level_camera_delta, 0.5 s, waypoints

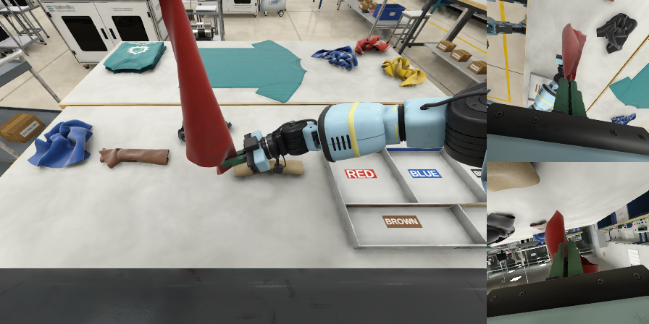R -52 432 336, -91 41 -6, 7 0 -100, 3. L -100 27 324, 20 98 2, -11 0 99, 2. Base. Head 0 52. Camera 1360, 0 79 62, 100 0 0

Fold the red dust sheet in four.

R500500500500500500503 L500500500500500500498 B474573501 E500500
